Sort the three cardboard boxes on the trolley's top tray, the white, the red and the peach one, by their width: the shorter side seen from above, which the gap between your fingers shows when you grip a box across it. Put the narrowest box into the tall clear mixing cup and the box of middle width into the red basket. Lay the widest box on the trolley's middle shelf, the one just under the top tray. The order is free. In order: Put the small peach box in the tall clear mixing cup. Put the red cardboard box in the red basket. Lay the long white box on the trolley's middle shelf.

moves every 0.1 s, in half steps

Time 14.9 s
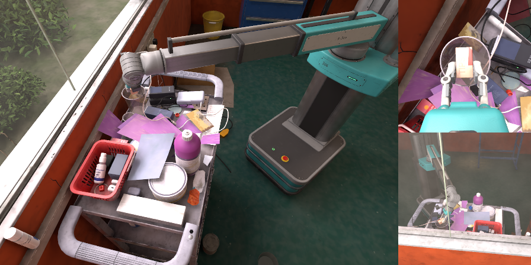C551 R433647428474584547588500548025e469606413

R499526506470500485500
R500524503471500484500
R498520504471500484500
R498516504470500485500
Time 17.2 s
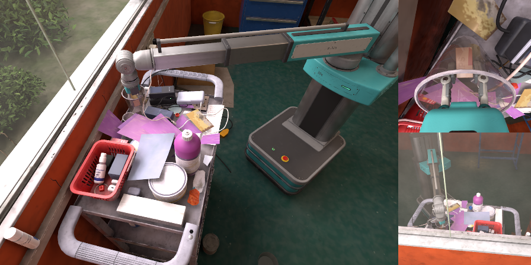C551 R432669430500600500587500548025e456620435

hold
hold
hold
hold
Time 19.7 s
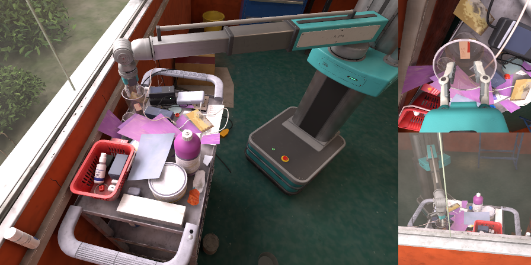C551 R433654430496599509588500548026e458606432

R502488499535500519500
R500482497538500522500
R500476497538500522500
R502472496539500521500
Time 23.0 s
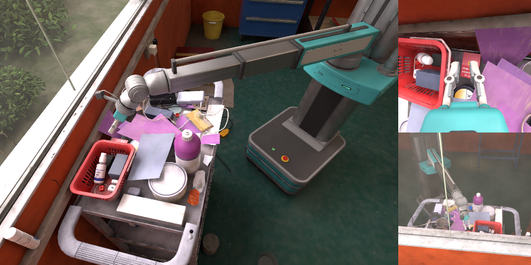C551 R422658382443579478500527596016e473619402

R500552500e500544500
R500552500e500544500
R500546500e503544500
R500534500e507538503
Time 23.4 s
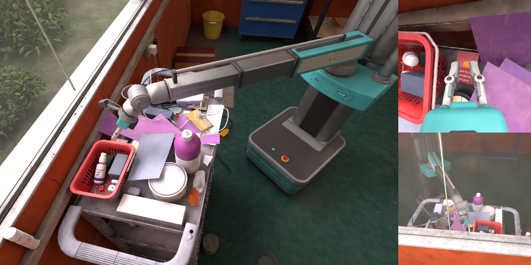C551 R422668382443579477500528596016e473629402

hold
hold
hold
R501498502500500500540
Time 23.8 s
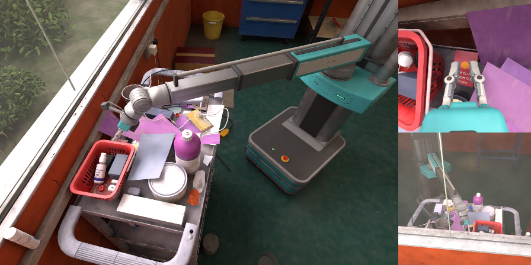C551 R422670382442578477499528596016e473632402

hold
R500500500
hold
hold
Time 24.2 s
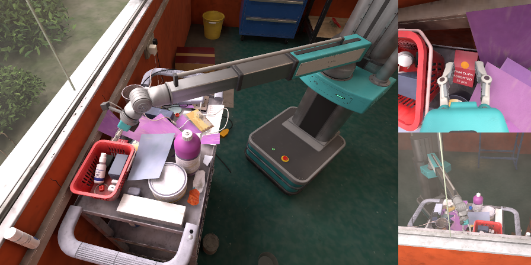C551 R422670382442578477499528596037e473632402

hold
hold
hold
R500502500499500498500
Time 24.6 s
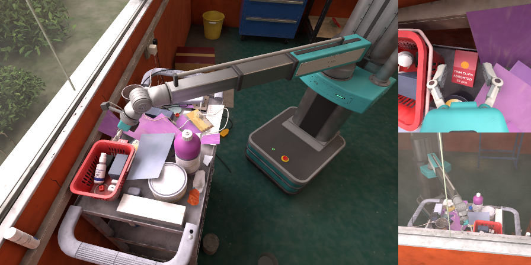C551 R422670382442578477499528596056e473632402

R500506500500500493500
R500514500500502486500
R499520498499504478500
R499522496504506478500
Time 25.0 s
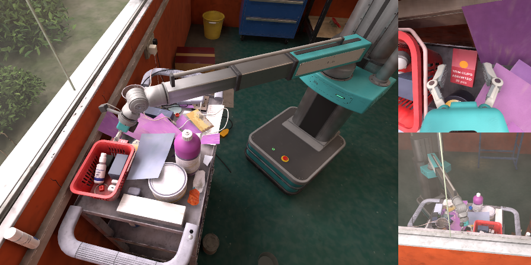C551 R422672382450584478504528596056e469632401

R500520490512508482500
R504516488518508485500
R505512489521510485500
R507508493522510489500
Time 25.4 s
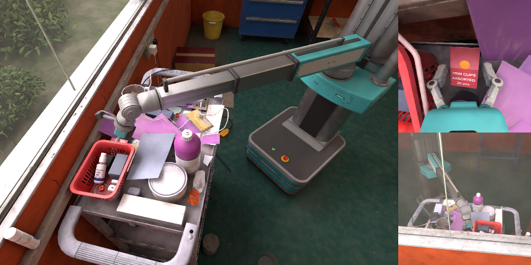C551 R422676380460591491513516598056e465632393

R507506495520508493500
R507504495518506495500
R504502495515506497500
R502498499509504499500
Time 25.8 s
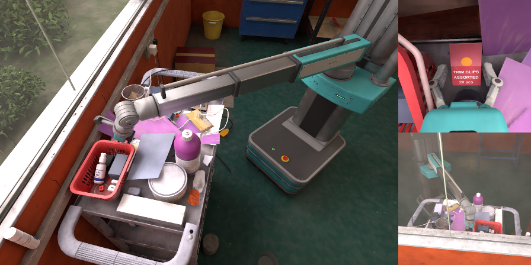C551 R424677379463593505518502598056e464632386

R500498500
hold
R500498500500500500460
R500498500500500500460
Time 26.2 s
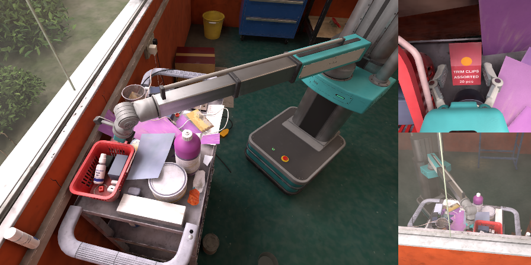C551 R424677379463593507519500598056e464632385

R500500500500500500460
R500500500500500500460
R500500500500500500460
R500500500500500500490
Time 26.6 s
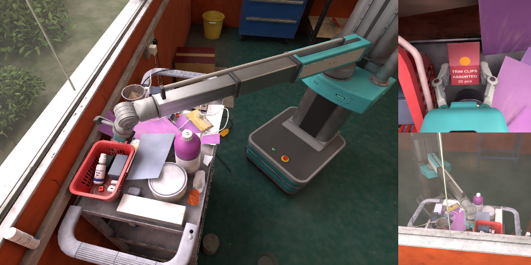C551 R424677379463593507519500598045e464632385

R500500500500500500490
R500500500500500500490
hold
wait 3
R503498500498496501500
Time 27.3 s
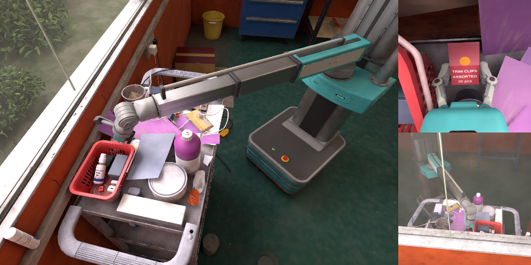C551 R424677379463593507519500598045e464632385

R506498501496490505500
R508494501494484509500
R511492502492478513500
R511488505490478514500
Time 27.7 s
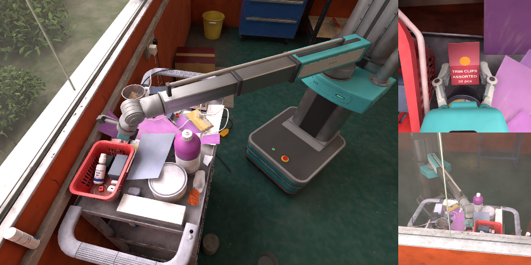C551 R426676379456590497505506600045e469632389

R511484505486482515500
R508482504484488519500
R507478507485496520500
R506474508487502524500
